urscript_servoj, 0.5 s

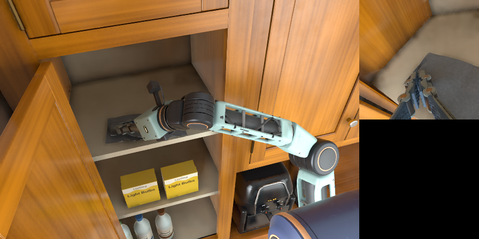R joints 16 30 113 72 -67 68 -135, 412 456 1587, 59 64 -49, 67 -73 -14, 2. Torso joints 445. Camera -175 399 2070, 76 -14 -64, -24 -97 -7
servoj([0.2745, 0.5304, 1.9788, 1.2509, -1.1711, 1.1814, -2.3511])
rq_move(252)
set_torso([0.445])

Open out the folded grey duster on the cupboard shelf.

servoj([0.2678, 0.5275, 1.9768, 1.2342, -1.1660, 1.1897, -2.3631])
rq_move(255)
